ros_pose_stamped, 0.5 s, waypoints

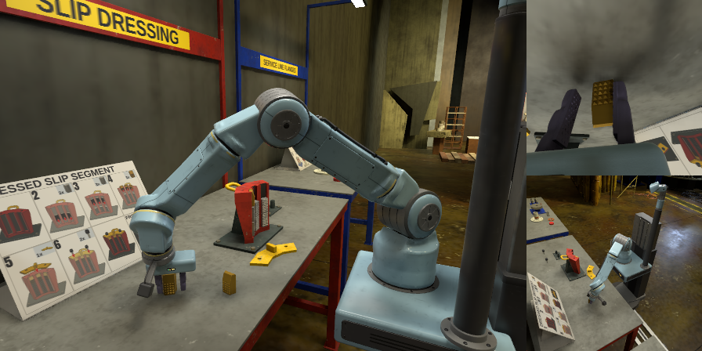R 562 312 27, 15 -19 -97, 79 62 0, 40. Base. Camera 66 818 440, 41 -88 -22, -91 -42 0
pose: {position: {x: 0.5623, y: 0.3123, z: 0.0274}, orientation: {x: 0.435, y: 0.892, z: -0.052, w: 0.108}}
gripper: {position: 0.0402}
base: {forward: 0.0000, left: 0.0000, turn_left: 0.000}

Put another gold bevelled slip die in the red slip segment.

pose: {position: {x: 0.5624, y: 0.3122, z: 0.0272}, orientation: {x: 0.435, y: 0.892, z: -0.052, w: 0.108}}
gripper: {position: 0.0002}
base: {forward: 0.0000, left: 0.0001, turn_left: 0.000}
